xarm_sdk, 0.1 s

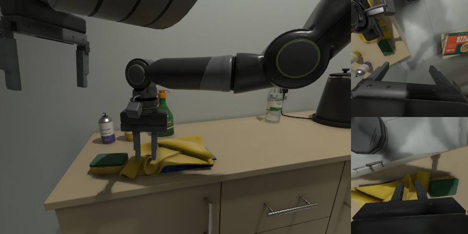R 602 -47 62, 5 5 -100, 82 58 7, 30. L 667 103 266, 10 11 -99, -21 97 9, 110. Camera 299 244 286, 55 -79 -29, -83 -56 -4
right.set_servo_cartesian([602.1, -46.6, 61.7, 176.1, -0.4, 125.2])
right.set_gripper_position(234)
left.set_servo_cartesian([667.3, 102.8, 266.1, 174.7, 7.1, -168.5])
left.set_gripper_position(850)

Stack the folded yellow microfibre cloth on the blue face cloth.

right.set_servo_cartesian([603.1, -44.9, 47.1, 177.1, -0.5, 125.2])
left.set_servo_cartesian([667.4, 102.7, 266.0, 174.7, 7.1, -168.5])
